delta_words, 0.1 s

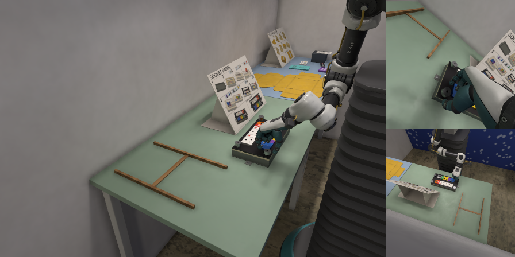R 254 529 780, -1 100 0, -80 -1 60, 26, tips 15 18 124, 15 76 125, 6 44 74, -10 41 66, -22 40 59. Base. Camera 599, -2 48 87, 100 4 0

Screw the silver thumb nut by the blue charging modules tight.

R up 13 open 1t500500500i500500500m500500501r500500500l501500501 B500500500
